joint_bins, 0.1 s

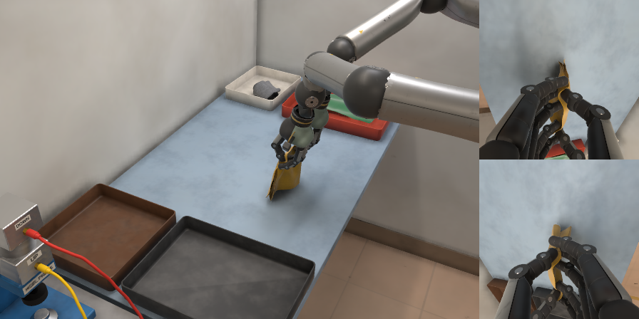R joints 105 8 -126 76 -53 9 -18, 664 -52 142, 24 3 -97, -97 0 -24, 0, tips 0 -11 144, 23 -6 144, 0 7 148, -23 -2 146. L joints 96 11 -109 72 -66 0 -29, 666 50 144, 24 -4 -97, 97 -1 24, 1, tips 0 11 144, 23 5 144, 0 -7 148, -23 3 145. Torso joints 778. Base. Camera 246 1126 933, 39 -73 -56, -88 -47 0

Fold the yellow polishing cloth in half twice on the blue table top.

128 130 128 133 128 123 130 0 128 128 128 128 128 128 128 128 128 128 128 128 128 130 128 134 129 124 131 0 128 128 128 128 128 128 128 128 128 128 128 128 128 128 128 128
